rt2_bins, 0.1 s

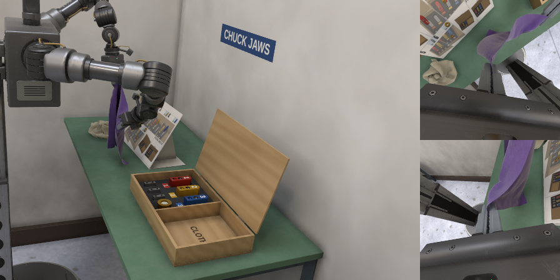R 389 -59 236, -36 68 -64, 91 40 -9, 2. L 400 142 383, 8 -13 -99, -75 -67 3, 2. Base. Camera -34 -1774 880, 42 84 -35, 91 -40 12

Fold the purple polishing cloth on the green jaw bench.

0 128 125 134 120 125 122 255 128 131 126 126 126 117 254 128 128 128
